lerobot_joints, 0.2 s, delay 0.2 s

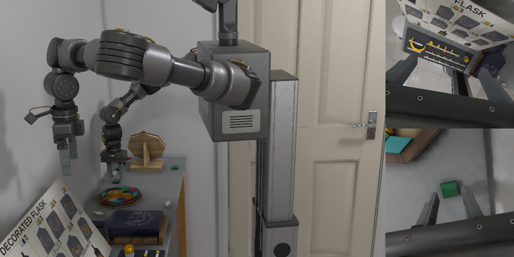R joints 65 51 -100 74 -57 -7 36, 486 -462 34, 0 0 -100, 97 -22 0, 40. L joints 114 37 -108 100 -84 19 151, 532 291 395, 0 0 -100, 0 -100 0, 110. Torso joints 933. Base. Camera 309 1408 814, -9 -95 -29, -99 10 -3
{"right_j1.pos": 64.6, "right_j2.pos": 50.6, "right_j3.pos": -100.5, "right_j4.pos": 74.4, "right_j5.pos": -56.7, "right_j6.pos": -7.5, "right_j7.pos": 36.0, "right_grip.pos": 37, "left_j1.pos": 114.5, "left_j2.pos": 36.9, "left_j3.pos": -108.3, "left_j4.pos": 100.2, "left_j5.pos": -83.5, "left_j6.pos": 18.5, "left_j7.pos": 151.2, "left_grip.pos": 100, "t1.pos": 932.7, "forward.pos": 0.0, "left.pos": 0.0, "turn_left.pos": 0.0}

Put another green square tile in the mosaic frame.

{"right_j1.pos": 63.4, "right_j2.pos": 49.6, "right_j3.pos": -100.6, "right_j4.pos": 72.4, "right_j5.pos": -55.4, "right_j6.pos": -7.2, "right_j7.pos": 35.2, "right_grip.pos": 37, "left_j1.pos": 114.5, "left_j2.pos": 36.8, "left_j3.pos": -108.3, "left_j4.pos": 100.1, "left_j5.pos": -83.5, "left_j6.pos": 18.5, "left_j7.pos": 151.2, "left_grip.pos": 100, "t1.pos": 932.7, "forward.pos": 0.0, "left.pos": 0.0, "turn_left.pos": 0.0}
